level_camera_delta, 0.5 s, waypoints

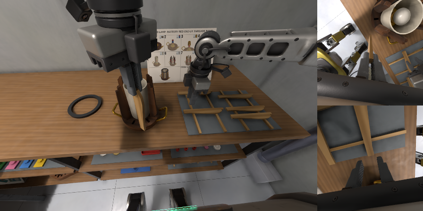R 138 318 327, 0 100 0, 6 0 -100, 31. L -55 156 196, 0 100 0, 65 0 76, 7. Base. Head -5 48. Camera 426, 0 74 67, 100 0 0

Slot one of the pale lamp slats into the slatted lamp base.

R502538500500500500500 L478502498500543501493 B500500500
